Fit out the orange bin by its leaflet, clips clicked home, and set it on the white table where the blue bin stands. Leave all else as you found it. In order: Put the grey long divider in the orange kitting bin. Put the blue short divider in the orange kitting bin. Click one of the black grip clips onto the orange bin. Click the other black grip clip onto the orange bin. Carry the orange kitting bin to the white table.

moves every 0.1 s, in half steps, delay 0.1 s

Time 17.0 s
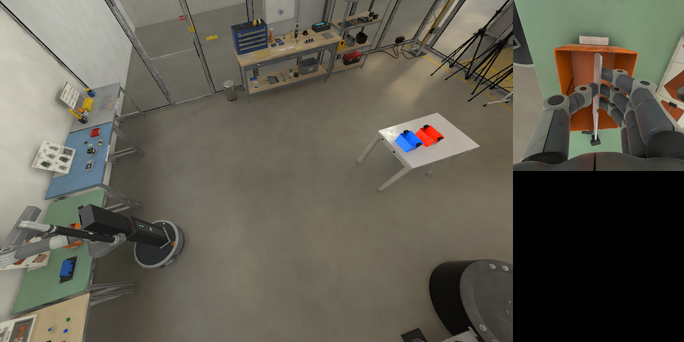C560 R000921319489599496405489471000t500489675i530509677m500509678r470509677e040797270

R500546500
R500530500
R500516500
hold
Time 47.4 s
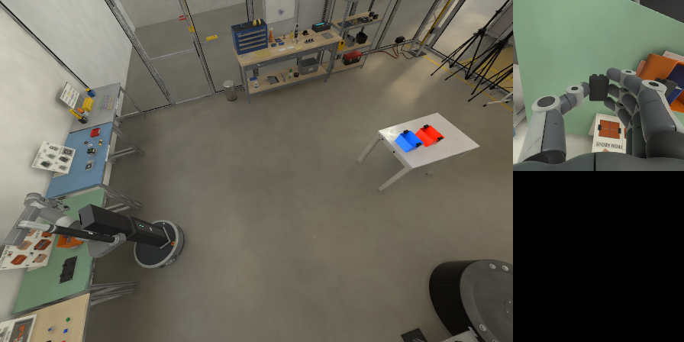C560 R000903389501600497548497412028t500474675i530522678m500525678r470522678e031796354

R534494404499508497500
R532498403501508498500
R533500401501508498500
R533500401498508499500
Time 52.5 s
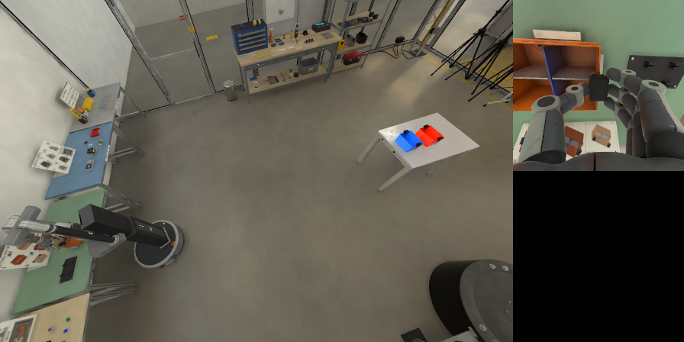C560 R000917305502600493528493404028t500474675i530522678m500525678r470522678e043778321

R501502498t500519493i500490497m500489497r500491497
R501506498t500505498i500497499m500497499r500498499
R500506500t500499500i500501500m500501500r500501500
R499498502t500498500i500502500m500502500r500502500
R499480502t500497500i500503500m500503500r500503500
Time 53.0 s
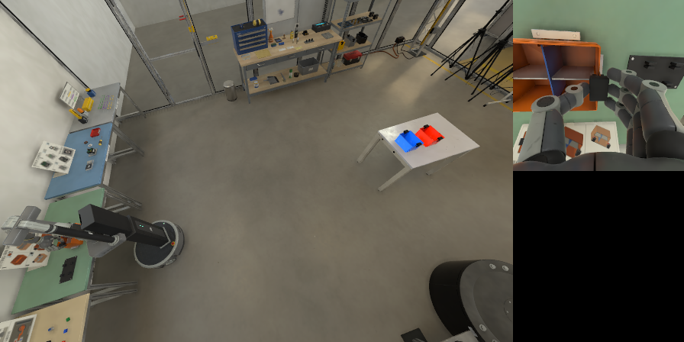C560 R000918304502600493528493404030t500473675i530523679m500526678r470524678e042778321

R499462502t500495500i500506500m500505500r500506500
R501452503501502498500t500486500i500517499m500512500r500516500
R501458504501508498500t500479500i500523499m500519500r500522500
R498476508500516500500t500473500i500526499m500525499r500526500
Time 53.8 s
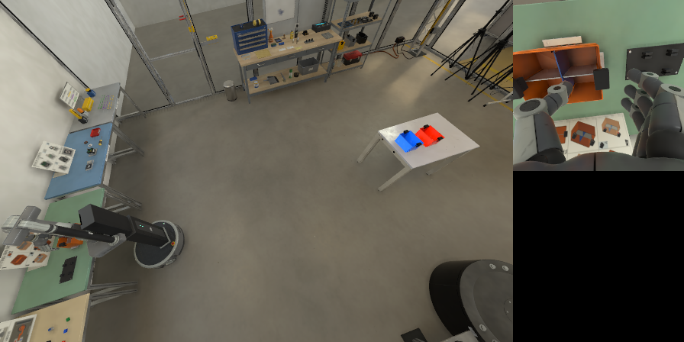C560 R000907307502600493511493401103t500437676i530562679m500563678r470562679e048774321

R496504520502534501500t500480499i500516500m500518499r500516500
R494504519502534501500t500488499i500508500m500510499r500509500
R496506520501536498500t500496500i500504500r500505500
R495506517501536498500
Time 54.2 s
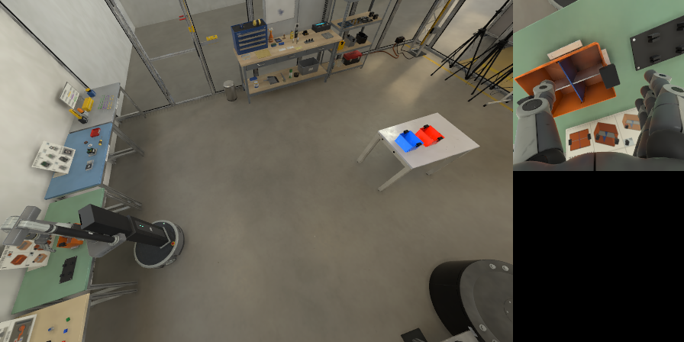C560 R000909312501600495480495402152t500408676i530588678m500590678r470588679e047775320

R494506519502534501500
R496506520502534501500t500501500
R496506520503536499500
R494506519503534499500
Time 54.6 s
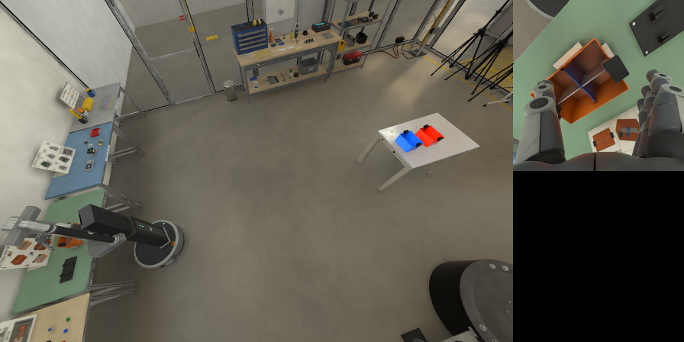C560 R000910317500600495453496412152t500407676i530591678m500591678r470591678e046776319

R495506517502534501500
R496504520502536501500
R496504520501536498500
R496506520501534498500
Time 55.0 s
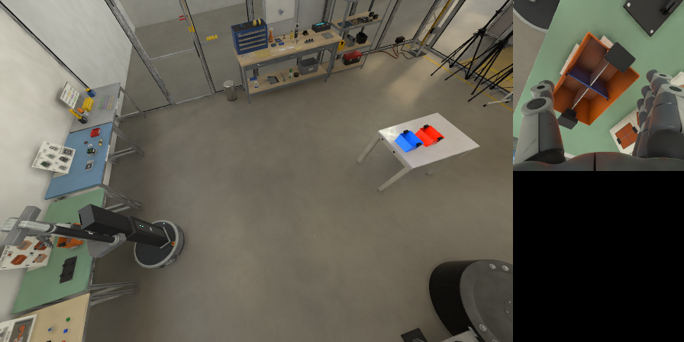C560 R000911320499600497433497425152t500408676i530591678m500591678r470591678e045776318

R496506520503534499500
R497504518502534501500
R495504517502534501500
R495506517503534499500
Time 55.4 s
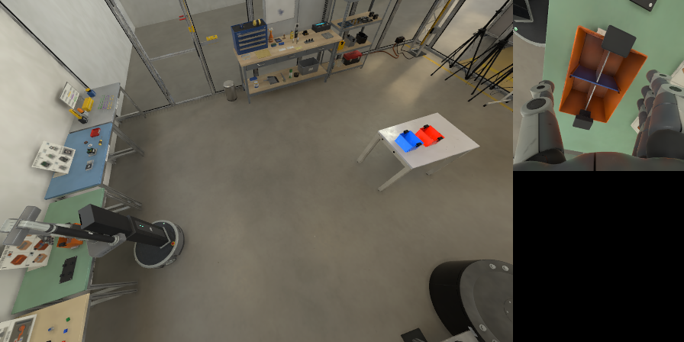C560 R000912325499600498414499449152t500407676i530591678m500591678r470591678e043778316

R495506517503530499500
R496510513502524501500
R499514510500516500500
R501522504500508500500
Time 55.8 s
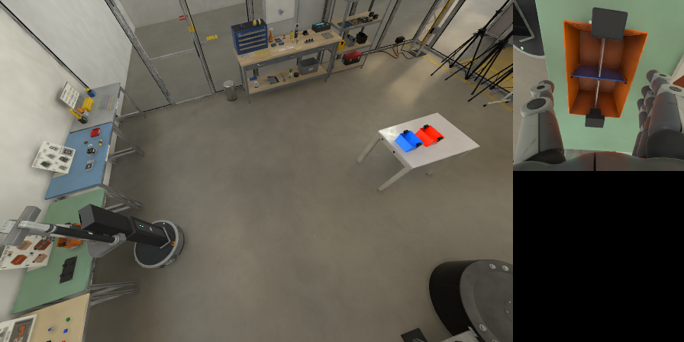C560 R000914328500600499405500468152t500407676i530591678m500591678r470591678e042779315

R499524502
R500516500
hold
hold
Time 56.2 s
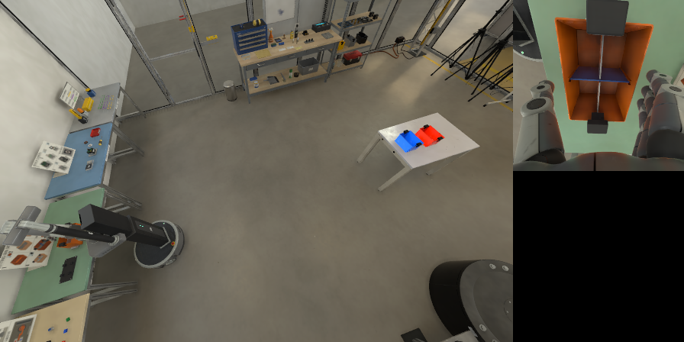C560 R000918329500600499404500471152t500407676i530591678m500591678r470591678e039781315

hold
R501522498t500505500i500495500m500494500r500494500
R500544500
R500546500i500495500m500494500
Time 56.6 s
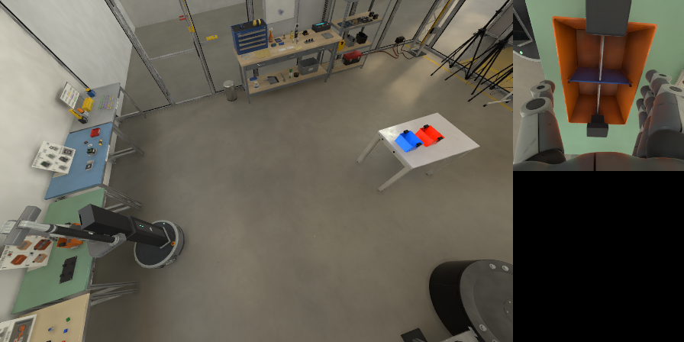C560 R000922329500600499404500471152t500410676i530588678m500587678r470587679e038781315

R500534500t500503499i500496500m500495500r500496499
R502518501t500503500i500495500m500494501r500496500
R502506501t500504500i500501500m500499501r500501500
Rt500504500i500502500m500501500
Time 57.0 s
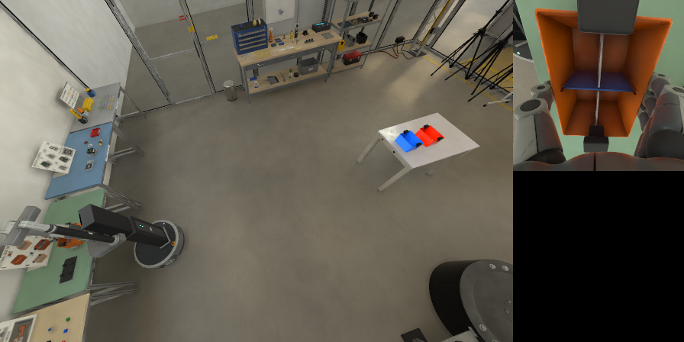C560 R000928329500600499404500471144t500415676i530583678m500582678r470582678e034785316

Rt500503501i500497501m500496501r500497501
Rt500514504i500488502m500487502r500488502
Rt500527505i500481503m500480503r500481503
Rt500532505i500482504m500480504r500483503
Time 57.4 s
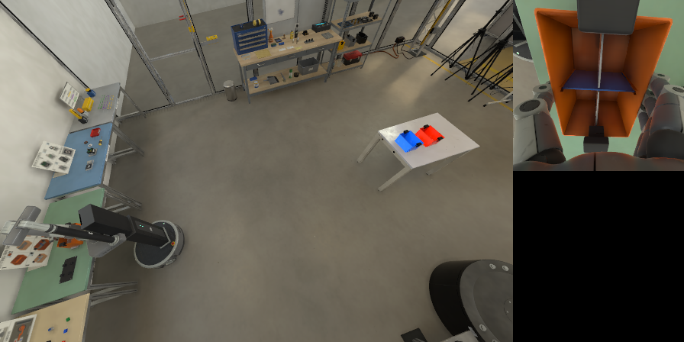C560 R000928329500600499404499471139t500418677i530581678m500580678r470580679e034785316

Rt500533504i500483503m500480503r500483503
Ri500483503
Ri500482503m500479503
Rt500531504
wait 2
R500482500
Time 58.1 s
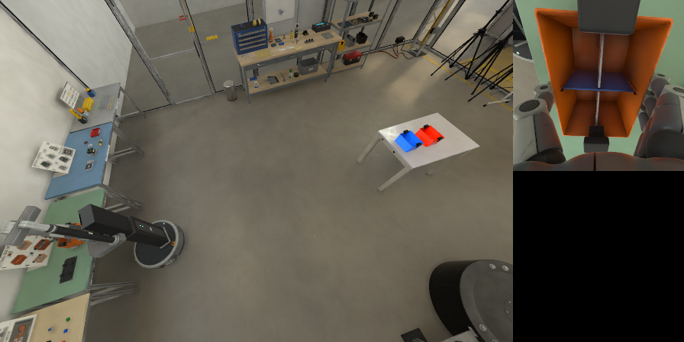C560 R000928329500600499404499471138t500420677i530581678m500581678r470581678e034785316

R500464500
R500442500
R500424500
R500414500
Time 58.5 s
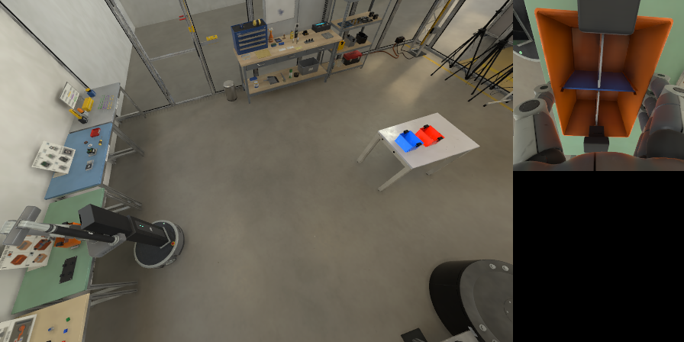C560 R000917329499600499404499471138t500420677i530581678m500581678r470581678e040780316

R500414500
R500422500
R500434500
R498454499
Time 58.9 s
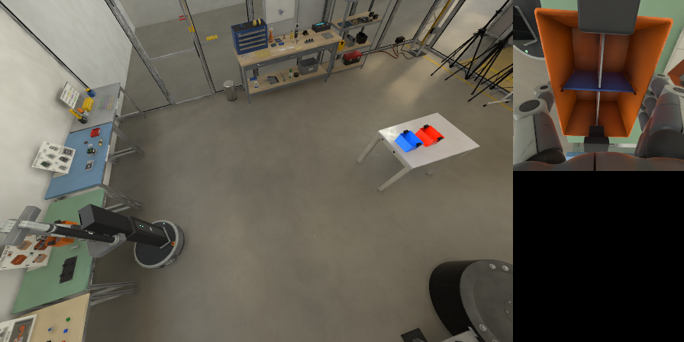C560 R000900329499600499404499471138t500420677i530581678m500581678r470581678e049774316

R498470499
R500486500
hold
hold
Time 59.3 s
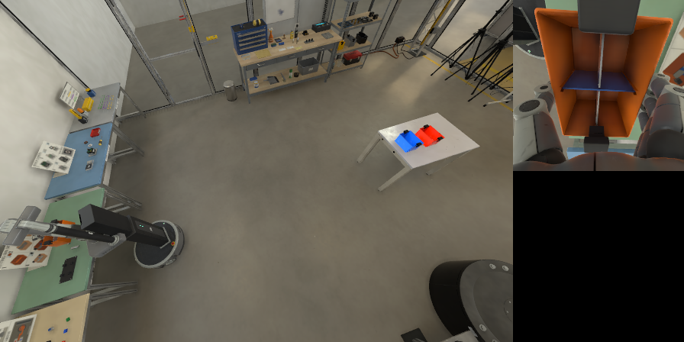C560 R000896329500600499404500471138t500420677i530581678m500581678r470581678e051773316

hold
B500500502
B500500505
B500500510
B500500514
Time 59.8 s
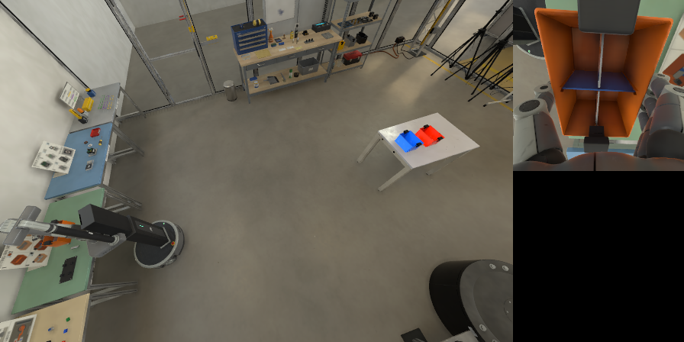C560 R000896328500600499404500470138t500420677i530581678m500581678r470581678e051773315

B500500517
B500500521
R501496498 B500500525
B500500528
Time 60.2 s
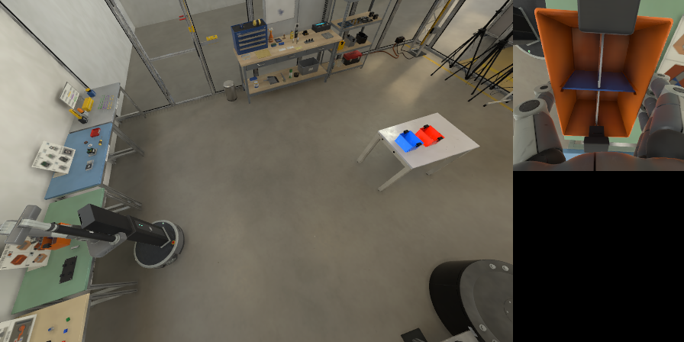C560 R000896321500600499406500466138t500420677i530581678m500581678r470581678e052773312

B500500531
B500500535
B500500539
R503498499 B500500542
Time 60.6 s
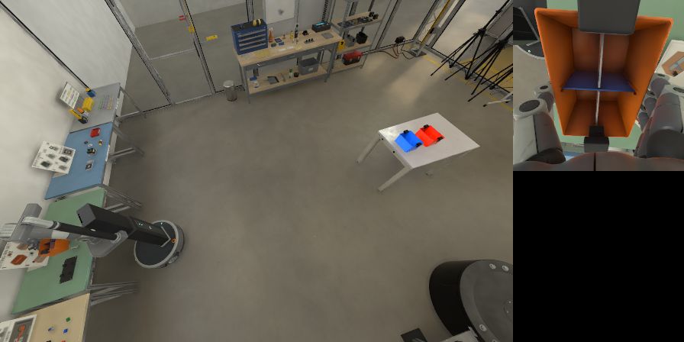C560 R000896307500600499410500457138t500420677i530581678m500581678r470581678e054773307

Rt500530504m500478504 B500500545
B500500549
B500500552
B500500555
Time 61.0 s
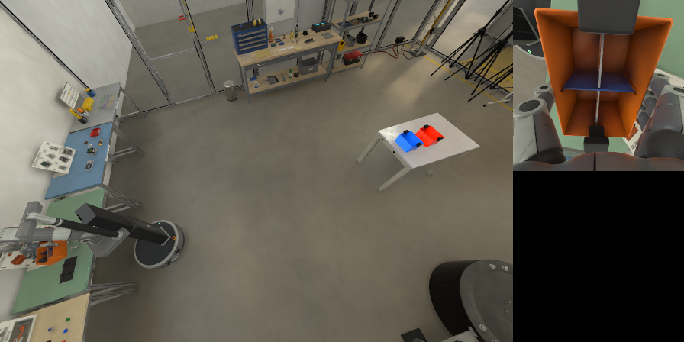C560 R000896287500600499417500444138t500420677i530581678m500581678r470580678e057773299

B500500557
B500500560
B500500563
B500500566
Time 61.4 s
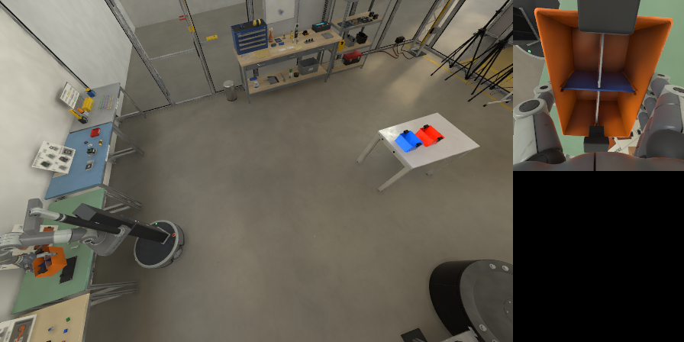C560 R000896264500600499428500430138t500420677i530581678m500581678r470580678e063773290

B500500568
R501496498 B500500570
B500500572
B500500574
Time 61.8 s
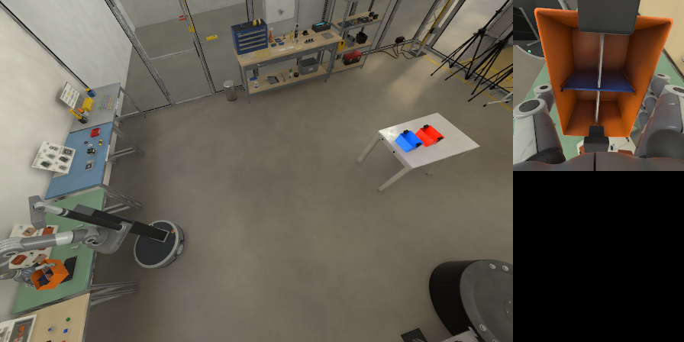C560 R004896236500600499447500415138t500420677i530581678m500581678r470580678e075773279

B500500576
B500500578
B500500579
B500500580
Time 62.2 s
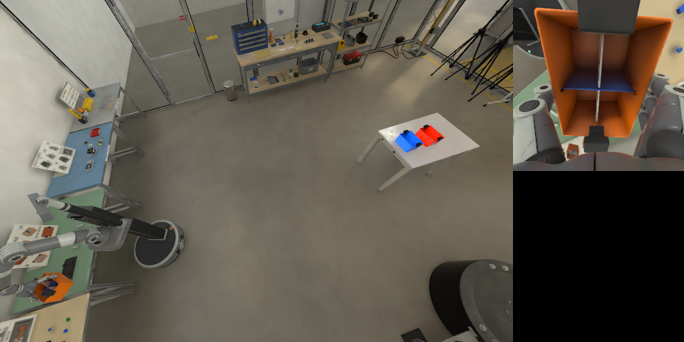C560 R025896215500600500466500406138t500420677i530581678m500581678r470580678e085773273

B500500581
B500500583
B500500584
B500500585
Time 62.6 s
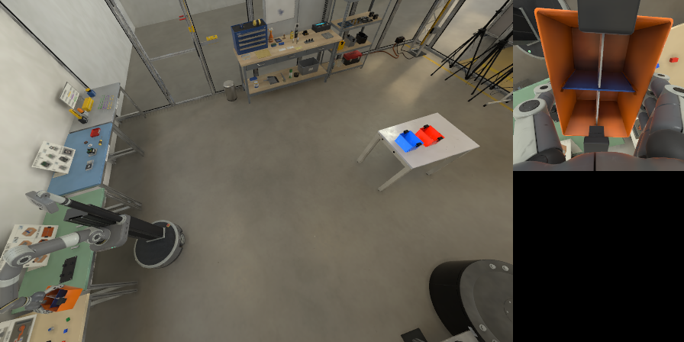C560 R061896196500600500494500400138t500420677i530581678m500581678r470580678e103773268

B500500586
B500500586
B500500586
B500500586
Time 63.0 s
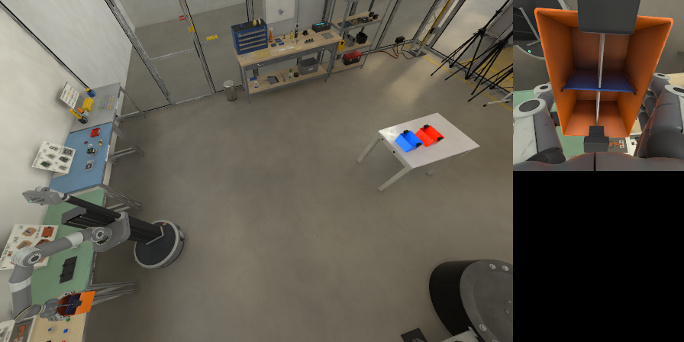C560 R097896188500600500520500402138t500420677i530581678m500581678r470580678e120773268

B500500585
B500500584
B500500584
B500500584
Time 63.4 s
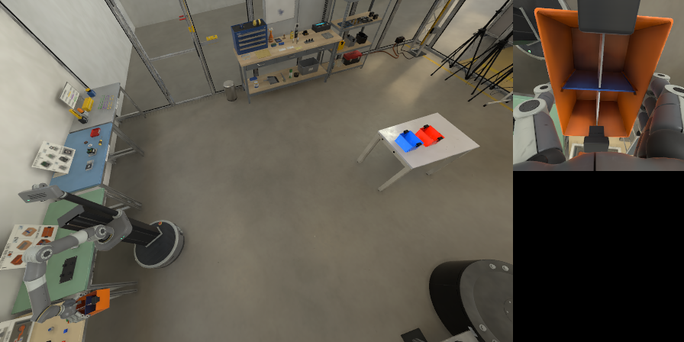C560 R135896189500600500545500411138t500420677i530581678m500581678r470580678e135773273

B500500583
B500500582
R499498502 B500500581
B500500579
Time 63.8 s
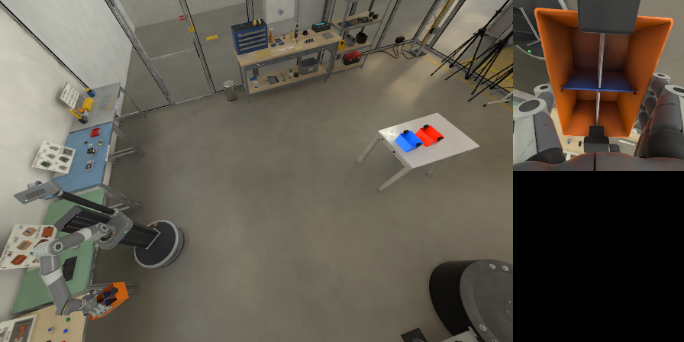C560 R170896200500600500567500425138t500420677i530581678m500581678r470580678e148773281

B500500578
B500500576
B500500574
B500500573
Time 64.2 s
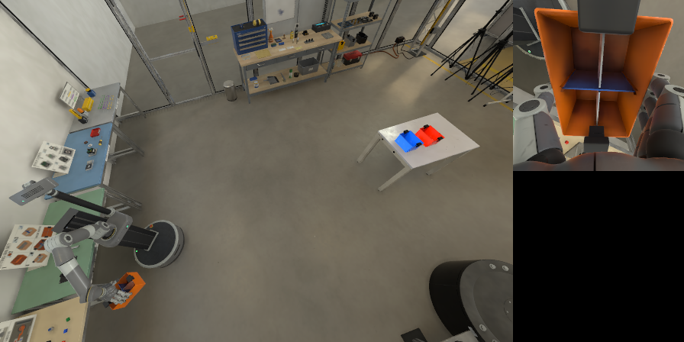C560 R199896218500600500583500444138t500420677i530581678m500581678r470580678e158773292

B500500570
B500500567
B500500565
Rm500477504 B500500563
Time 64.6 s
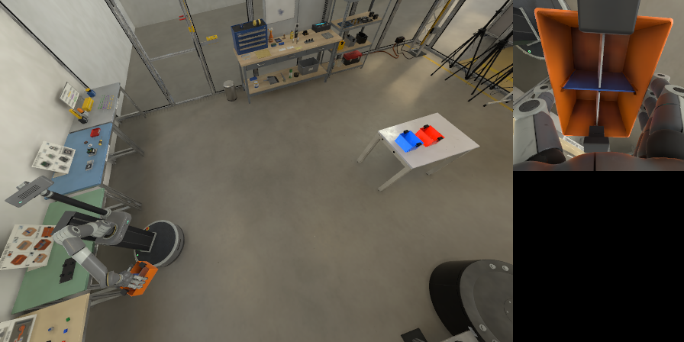C560 R218896237500600500592500460138t500420677i530581678m500581678r470580678e164773300

B500500560
B500500557
B500500555
R499496497 B500500551
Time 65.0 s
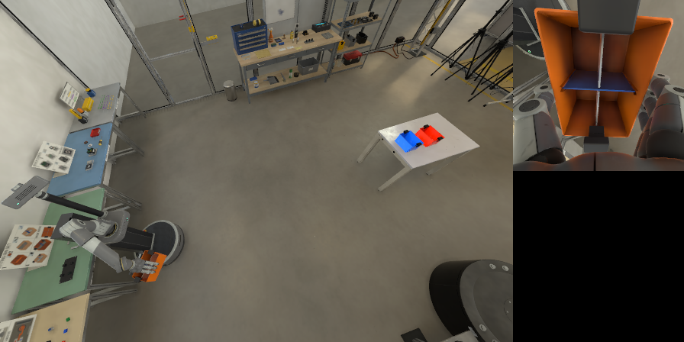C560 R235896262500600500598500480138t500420677i530581678m500580678r470580678e169773313

B500500548
B500500545
B500500542
B500500539
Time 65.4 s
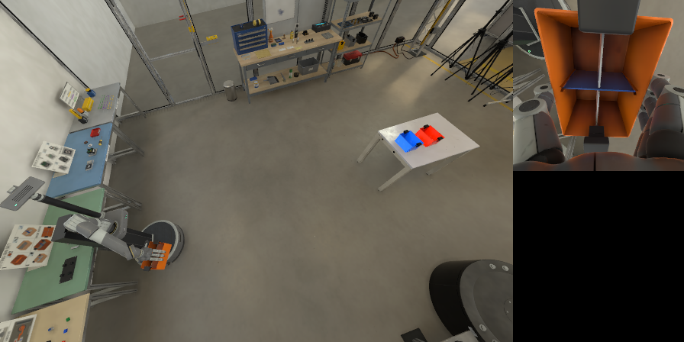C560 R243896281500600500600500495138t500420677i530581678m500580678r470580678e170773321

B500500535
B500500531
B500500528
B500500524
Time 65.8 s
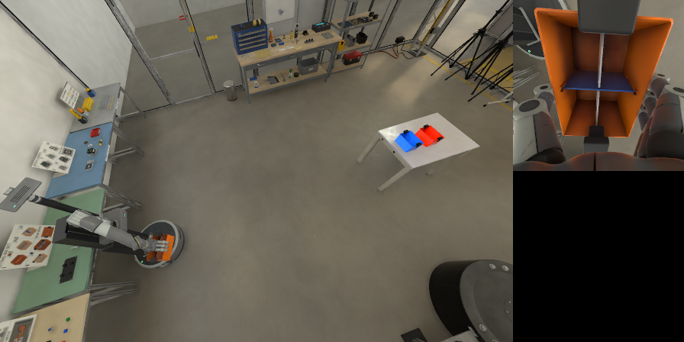C560 R247896293500600500600500505138t500420677i530581678m500580678r470580678e171773326

B500500520
B500500517
R499498497 B500500513
B500500509
